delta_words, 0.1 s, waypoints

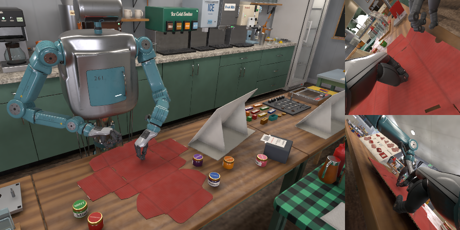R -250 657 984, 56 82 -12, 80 -57 -17, 19, tips 17 23 106, 17 71 107, 6 44 75. L -118 683 939, 0 100 0, 62 0 78, 0, tips 14 -44 123, 20 -50 125, 5 -48 124. Base. Camera 706, 2 44 90, 100 -4 0

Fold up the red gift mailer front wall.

R right 0 tipaway 0 open 1t500501500i500500500m500500500 L right 14 near 30 ccw 1 open 1t505475487i499518491m500507496 B500501500
